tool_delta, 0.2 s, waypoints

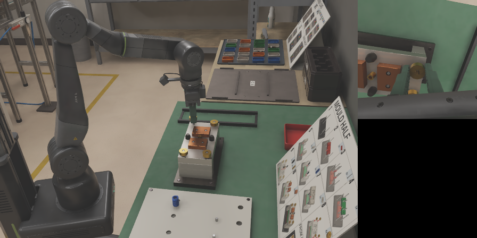R 5 632 1029, 1 100 1, -4 -1 100, 26. Camera 742, -4 53 85, 100 7 0

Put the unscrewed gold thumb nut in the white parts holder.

R520455470501500588475
